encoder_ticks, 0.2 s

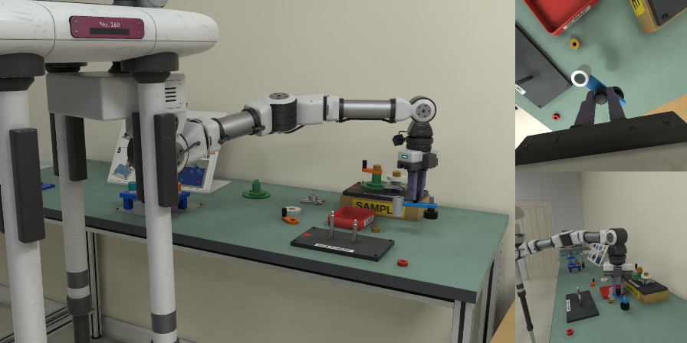R joints 3 101 98 53 77 90 45, 826 -329 119, 0 0 -100, 99 -17 0, 21. Torso joints 639. Base. Camera -543 -990 500, 73 65 -21, 67 -75 1
2083,3195,3160,2648,2921,3077,2558,21,639,0,0,2048

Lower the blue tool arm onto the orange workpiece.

2054,3219,3147,2683,2908,3094,2550,1,639,0,0,2048
